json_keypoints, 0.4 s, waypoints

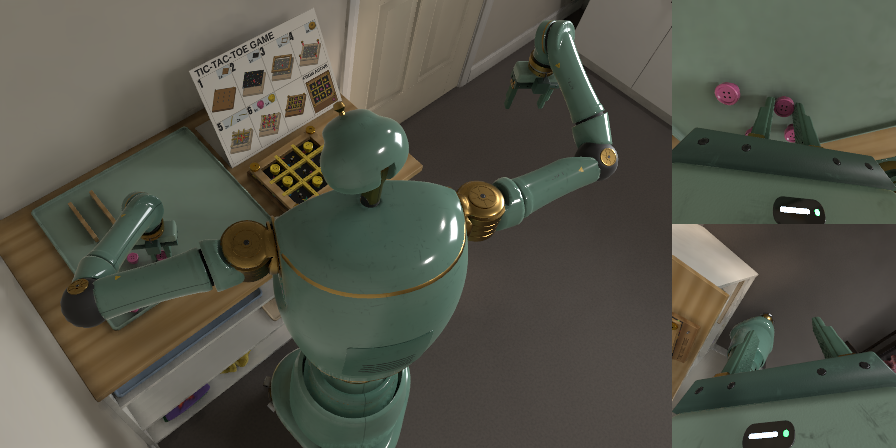R 405 -510 294, 1 0 -100, -17 -99 0, 75. L 303 453 32, 0 -1 -100, -8 -100 0, 27. Base. Camera -499 257 1386, 50 -17 -85, -23 -97 5
{"right": {"points": [403.9, -509.6, 413.8, 412.8, -462.6, 293.9, 396.8, -556.5, 293.8]}, "left": {"points": [302.5, 454.0, 151.9, 300.7, 430.1, 32.0, 304.7, 476.6, 31.7]}, "base": [0.0, 0.0, 0.000]}

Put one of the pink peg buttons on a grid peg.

{"right": {"points": [404.1, -509.7, 413.7, 412.9, -462.7, 293.8, 396.9, -556.6, 293.7]}, "left": {"points": [305.4, 450.5, 196.6, 304.5, 429.5, 76.7, 307.2, 470.2, 76.5]}, "base": [0.0, 0.1, 0.000]}
